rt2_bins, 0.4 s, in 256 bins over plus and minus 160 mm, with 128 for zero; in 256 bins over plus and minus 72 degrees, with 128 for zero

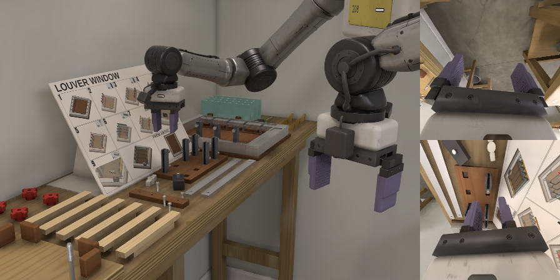R 519 -221 133, 0 0 -100, 94 -33 0, 34. L 268 403 198, 0 0 -100, -58 82 0, 94. Base. Camera 527 1003 453, -10 -95 -28, -99 10 0

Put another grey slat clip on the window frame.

0 134 142 118 128 128 107 164 128 128 128 128 128 128 0 128 128 128
